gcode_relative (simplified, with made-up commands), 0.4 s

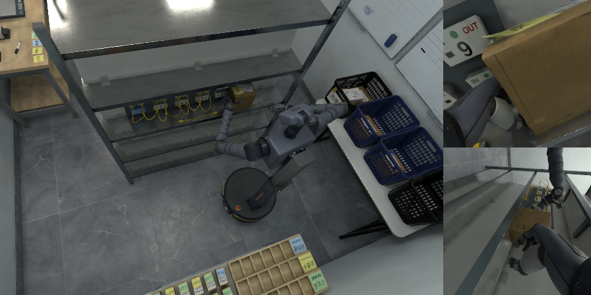R 447 -269 75, 81 -14 -57, 17 99 0, 13, tips 15 27 124, 15 67 126, 6 44 74, -10 40 66, -22 39 60. L 629 32 38, 13 -32 -94, -98 11 -17, 32, tips 15 -15 124, 15 -79 125, 6 -44 74, -10 -40 66, -22 -39 59. Base. Camera -326 862 1674, 34 -32 -89, -47 -87 14

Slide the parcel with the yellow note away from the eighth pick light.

T1 G91 G1 X0.0 Y0.0 Z0.0 A0.0 B0.0 C0.0 S12.5
T2 G91 G1 X-8.1 Y-54.0 Z-0.6 A0.0 B0.0 C0.0 S31.6
